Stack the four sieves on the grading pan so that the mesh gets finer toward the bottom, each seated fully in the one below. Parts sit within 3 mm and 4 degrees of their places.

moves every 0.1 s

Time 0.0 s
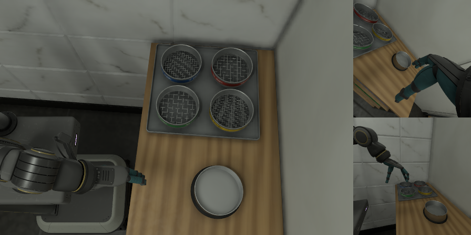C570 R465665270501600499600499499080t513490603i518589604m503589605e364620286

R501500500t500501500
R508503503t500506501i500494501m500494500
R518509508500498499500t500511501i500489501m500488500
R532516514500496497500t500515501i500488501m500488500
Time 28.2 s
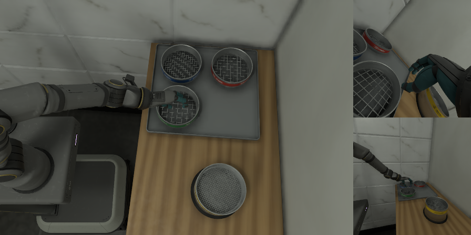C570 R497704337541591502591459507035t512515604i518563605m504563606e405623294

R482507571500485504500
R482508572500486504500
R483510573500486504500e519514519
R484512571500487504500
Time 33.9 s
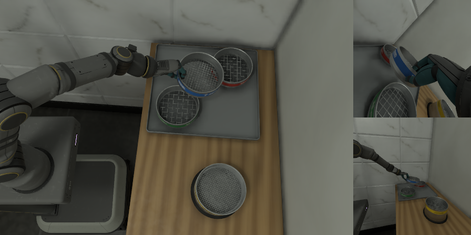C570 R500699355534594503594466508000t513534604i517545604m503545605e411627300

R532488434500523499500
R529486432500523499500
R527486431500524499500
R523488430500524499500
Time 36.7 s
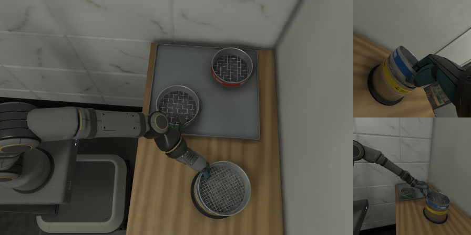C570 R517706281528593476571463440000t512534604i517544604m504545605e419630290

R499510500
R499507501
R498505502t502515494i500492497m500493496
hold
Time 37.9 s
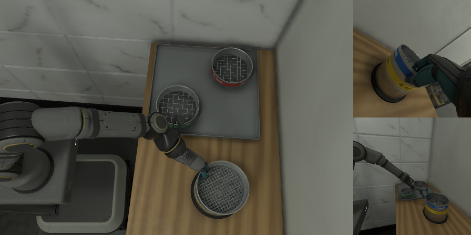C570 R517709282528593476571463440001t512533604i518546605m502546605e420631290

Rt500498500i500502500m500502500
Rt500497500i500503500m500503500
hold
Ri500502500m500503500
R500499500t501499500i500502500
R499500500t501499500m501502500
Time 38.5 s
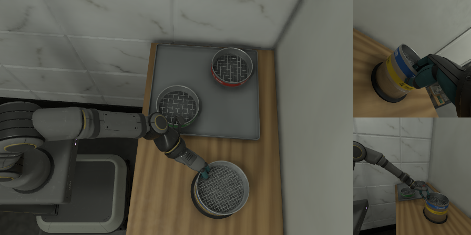C570 R517709282528593476571463440009t512529604i518550605m503551605e420631290

Rt501499500
hold
hold
R500488501t500496500i500504500m500503500
R500475503t500490500i500510500m500509500
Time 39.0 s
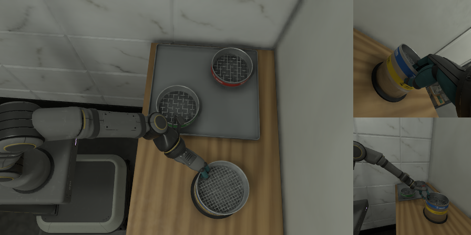C570 R517709282528593476571463440011t513528604i518551605m503552605e420631290

R505459512500498500500t500488500i499512500m500511500
R511453523500495500500
R519459539500490500500m500505500
R524473552501485501500
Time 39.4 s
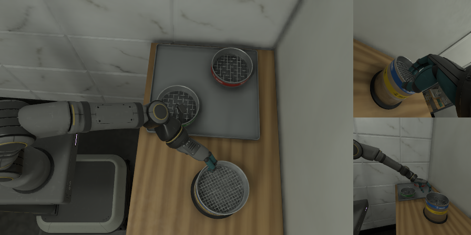C570 R519695289529593477574463444033t513516604i517562605m503562605e417628290

R526487561501481501500
R526497565501479501500
R523504567500478500500
R520508566500477500500
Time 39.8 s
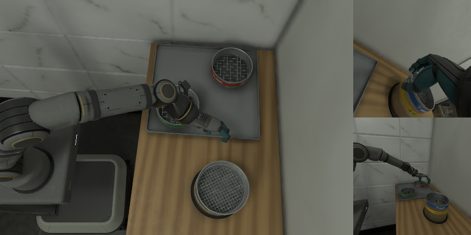C570 R527692306531593483583464458035t513516604i517563605m503563605e422632293

R516511566500476500500
R514512563501476500500
R511514564501475500500
R509516564501475500500
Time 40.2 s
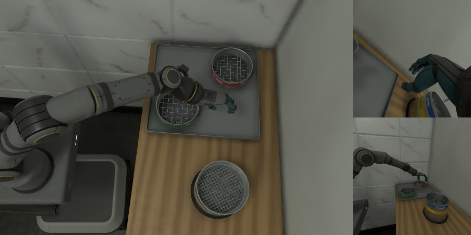C570 R533696331534594493592465484035t513516604i517563605m503563605e427638297

R506517565501475500500
R503518566501476500500
R500519567501477500500
R497520565500479500500
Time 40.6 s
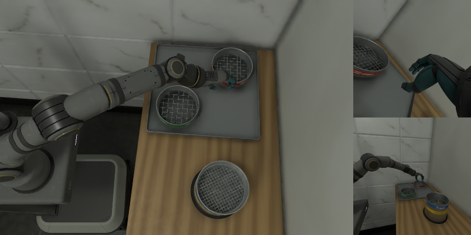C570 R534702352534594503593466509035t513516604i517563605m503563605e433646301

R494523562500480500500
R492525556501483500500
R493526544501487500500
R495524530501492500500
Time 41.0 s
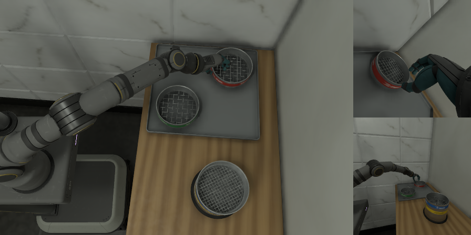C570 R532710372533594510590466528035t513516604i517563605m503563605e437657307

R498516516
hold
R500502501500499499500
hold
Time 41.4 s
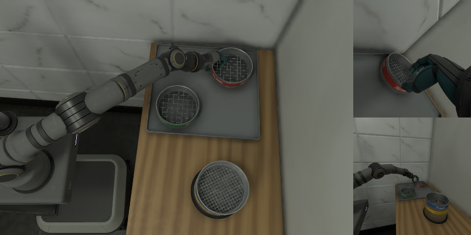C570 R532714376532594511589466531035t513516604i517563605m503563605e437660310

hold
R500499499
R500503499t500505500i500496500m500495500
R501510499501500500500t500511500i500490500m500489500
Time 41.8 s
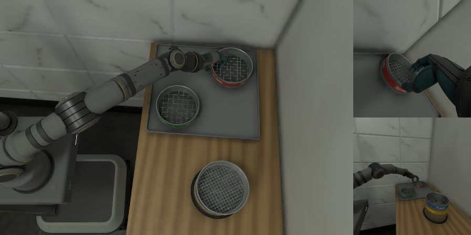C570 R532714376533594511588465531035t513516604i517563605m503563605e437660310

R501519500t500511500i500489500m500488500
R502525500t500510500i500490500m500489500
R501527501t500503500i500496500m500495500
R501525500t500502500i500496500m500496500
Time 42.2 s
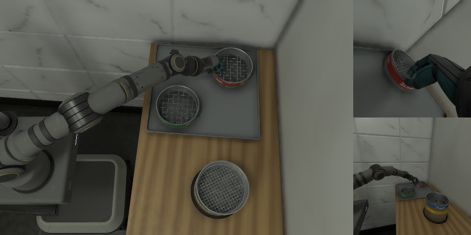C570 R533721376533594511588465531010t513528604i517551605m503550605e438664311

R500521500t500503500i500497500
R500515499
R500510499t500502500i500499500
Rt500506498i500497499m500498499
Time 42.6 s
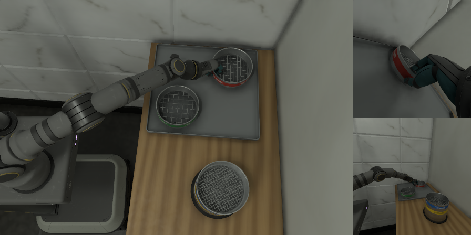C570 R532727376533594512588465531006t513529604i517548605m503548605e438667312

Rt501511496i500494497m500496498
hold
Ri500495498m500496499
Rt501508497
Rt501509497i500495499
Rt501508497
hold
R500498498t500506498i500497499
Rt500504499
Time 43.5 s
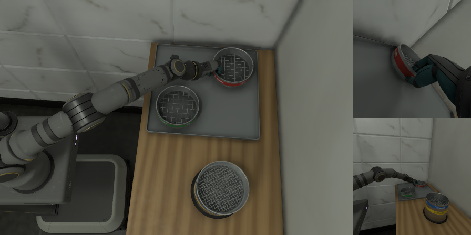C570 R533728376533594511588465531000t513533603i518545604m503545605e438667313

Rt500503499i500498499
Rt500503499i499499499m500498499
Rt500502499i499500500
hold
Rt500504499i500498500
Rt501510497i500495498m501496498
Rt501509497
hold
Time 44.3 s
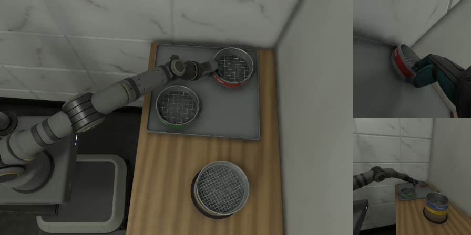C570 R533728376533594511588465531000t513533603i517545604m504545605e438667312

hold
R499488499t501509497i500495498
R499476497m500495498
R501460488500502500500
R503451476500506500500i499494498
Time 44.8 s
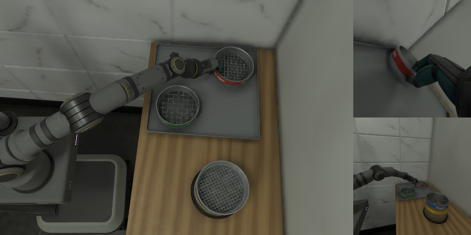C570 R532722375533594511589465531000t513533603i518545604m504545605e438664311

R505448461500511500500t501511496i499493497m500494497e491461482
R505451449500515500500t502513495i499491497e487459481
R504457439500518500500m500493496
R502463434500520500500
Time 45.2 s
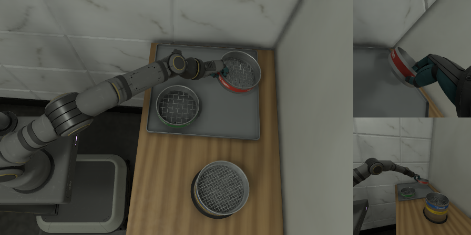C570 R534707361534594507592465518000t513533603i517545604m504545605e435651305

R501467431500522500500
R499469430500523500500
R496470430500524500500
R493471430500525500500
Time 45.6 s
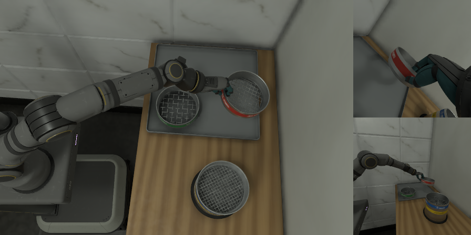C570 R534698342535594500594465498000t513533603i517545605m504545605e429640298

R489472431500525499500
R486473431500525499500
R484474431499525499500
R483475432499524499500
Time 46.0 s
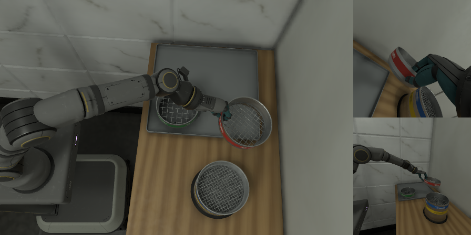C570 R530688317534594489589465470000t513533603i517545605m504545605e422633293

R480478432499523499500
R477482432499522499500
R474490433499520499500
R473499439499518499500
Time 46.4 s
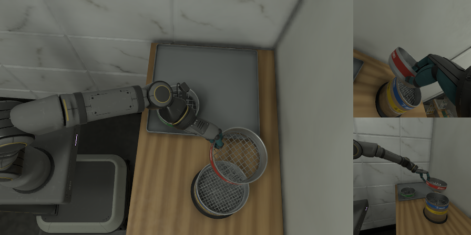C570 R524682298531593482580464451000t513533603i517545605m504545605e415627289

R478510452499513500500
R485517468499509500500
R493515483
hold
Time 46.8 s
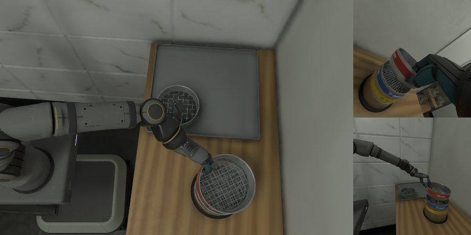C570 R517686282528593477571463440000t513533603i517545605m504544605e412625287

R500503497500501500500
R500500499
hold
hold
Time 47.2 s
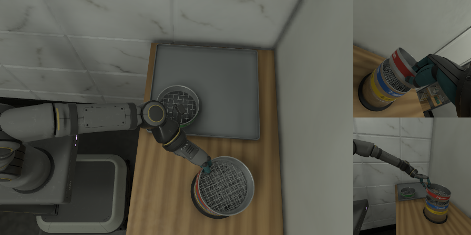C570 R516687282528593476571464440000t513533603i517545605m504544605e412625287

R501501501
R503504503499500499500
R503508503
R503510502
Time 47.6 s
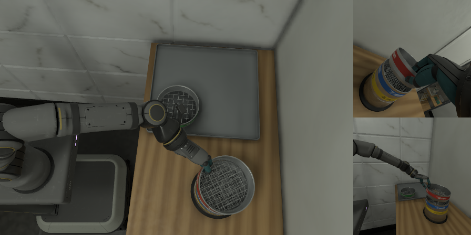C570 R517688282528593476571463440000t513533603i517545605m504544605e413626287

R502514499
R502517498
R501519498
R500518499
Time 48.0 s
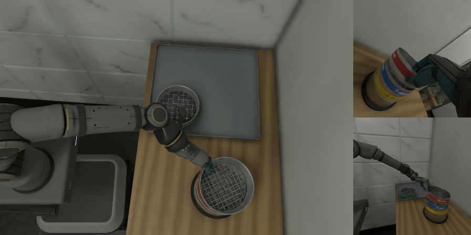C570 R518694282528593476571463440000t513533603i517545605m504544605e415627288

R499515500
R499512500
R499508501
R498505501t502513495i500491496
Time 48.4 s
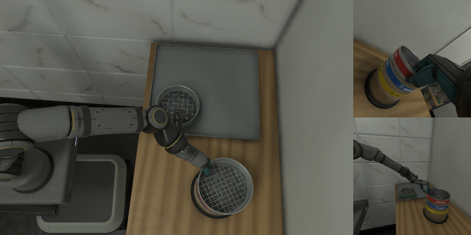C570 R518698283528593476571463440000t513533603i517544605m504544605e417628288

hold
hold
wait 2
R500501499501500500500t501507498i500495498m500497499
R500502499t500499500i500499500m500499500
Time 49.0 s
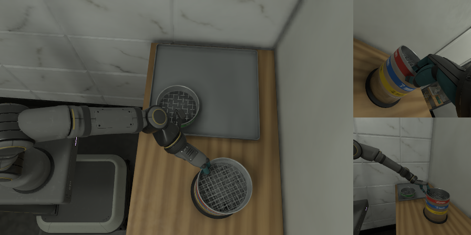C570 R517699283529593476571462440000t513534603i517544605m504544605e417628288

Ri500501500m500501500
Rt500498500i500502500m500502500
Rt500498500i500502500m500502500
Rt500498500i500502500m500502500
